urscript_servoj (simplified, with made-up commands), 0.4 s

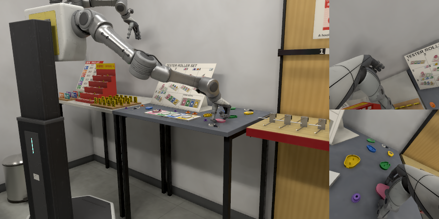R joints -11 55 9 70 66 -38 1, 397 -792 855, 6 10 -99, 88 -47 0, 32, tips 14 17 123, 16 83 124, 7 47 80, -11 44 71. L joints 114 37 -89 78 -95 72 -112, 673 -40 1348, 0 0 -100, -100 0 0, 104, tips 9 10 133, 25 -112 135, 7 -113 135, -11 -113 131. Torso joints 892. Base. Camera -932 -1251 1196, 84 51 -19, 51 -86 -3
right: servoj([-0.1997, 0.9626, 0.1485, 1.2134, 1.1461, -0.6551, 0.0131])
right: rq_move(177)
right: set_thumb([0.014, 0.017, 0.123])
right: set_index([0.016, 0.083, 0.124])
right: set_middle([0.007, 0.047, 0.080])
right: set_ring([-0.011, 0.044, 0.071])
left: servoj([1.9966, 0.6442, -1.5588, 1.3579, -1.6514, 1.2530, -1.9602])
left: rq_move(0)
left: set_thumb([0.009, 0.010, 0.133])
left: set_index([0.025, -0.112, 0.135])
left: set_middle([0.007, -0.113, 0.135])
left: set_ring([-0.011, -0.113, 0.131])
set_torso([0.892])
set_base([0.000, 0.000, 0.0000])

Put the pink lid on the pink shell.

right: servoj([-0.1974, 0.9602, 0.1459, 1.2084, 1.1482, -0.6538, 0.0085])
right: rq_move(199)
right: set_thumb([0.016, 0.023, 0.122])
right: set_index([0.017, 0.076, 0.123])
set_base([0.000, 0.000, 0.0001])
